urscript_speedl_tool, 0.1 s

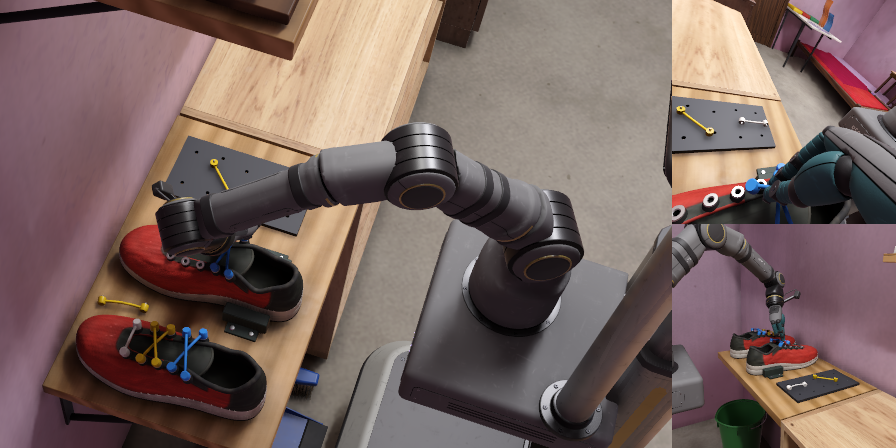R -5 1405 870, -17 96 21, 88 5 46, 0, tips 13 33 106, 14 45 106, 5 37 54. Base. Camera 1515, 9 84 54, 99 -11 0

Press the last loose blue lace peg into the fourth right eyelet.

speedl(in_tool([0.000, 0.000, 0.000, 0.00, 0.00, 0.00]), a=5)
rq_move(255)
set_thumb([0.000, 0.000, 0.000])
set_index([0.000, 0.000, 0.000])
set_middle([0.000, 0.000, 0.000])
set_base([0.000, 0.000, 0.00])
